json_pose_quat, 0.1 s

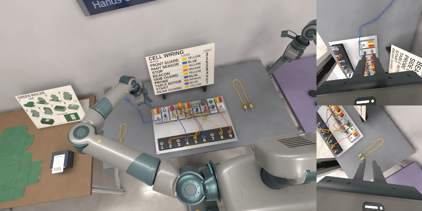R 602 -340 278, 0 30 -95, 71 -68 -21, 26. L 572 376 201, 1 -27 -96, 100 1 0, 27. Base. Camera 29 250 1163, 47 7 -88, -12 -98 -15
{"right": {"position": [0.602, -0.340, 0.278], "rotation": [0.140, -0.913, -0.378, -0.056], "gripper": 0.026}, "left": {"position": [0.572, 0.376, 0.201], "rotation": [0.097, 0.697, 0.705, -0.094], "gripper": 0.027}, "base": [0.000, 0.000, 0.000]}

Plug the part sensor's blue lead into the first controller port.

{"right": {"position": [0.603, -0.339, 0.277]}, "left": {"position": [0.618, 0.409, 0.200], "rotation": [0.023, 0.703, 0.710, -0.023]}, "base": [0.000, 0.000, 0.001]}
